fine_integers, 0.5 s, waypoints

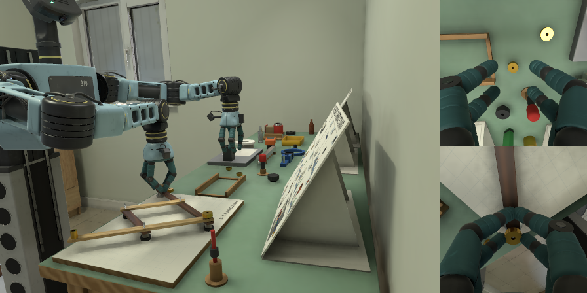R 370 -10 37, 0 1 -100, -76 -65 0, 0, tips 19 -4 131, 19 7 131, -19 16 130, -19 -17 130. L 536 262 91, -1 0 -100, 21 98 0, 36, tips 19 26 131, 19 -26 131, -19 -26 131, -19 26 131. Base. Camera 743 -838 326, -22 96 -20, 98 21 -5
37033,-981,3684,-28468,13174,67,0,1857,-397,13084,1857,675,13077,-1857,1576,13005,-1857,-1692,13042,53564,26151,9137,-3356,-31185,30,3569,1857,2596,13130,1857,-2592,13115,-1857,-2559,13083,-1857,2570,13088,0,0,0

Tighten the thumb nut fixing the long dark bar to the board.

36480,-1521,3631,-24947,19121,24,0,1857,657,12585,1857,-888,12254,-1857,210,12462,-1857,-232,12477,53603,26090,9134,-3356,-31182,14,3564,1857,2590,13134,1857,-2532,13087,-1857,-2541,13086,-1857,2639,13159,-13,0,0
